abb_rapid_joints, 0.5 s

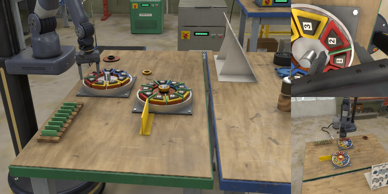R joints 29 36 119 0 25 41, 329 -147 67, 0 0 -100, -94 -35 0, 70. Torso joints 590. Base. Camera 813 -1547 641, -14 89 -43, 99 14 -3
MoveAbsJ [28.7,36.0,118.9,-0.1,24.8,41.0], vmax, fine, tool0;
g_MoveTo 70.0;
Set_torso [590.1];
Set_base [0.0,0.0,0.0];

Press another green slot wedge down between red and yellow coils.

MoveAbsJ [35.9,33.0,115.1,-0.1,31.6,37.6], vmax, fine, tool0;
Set_base [-0.1,-0.1,0.0];
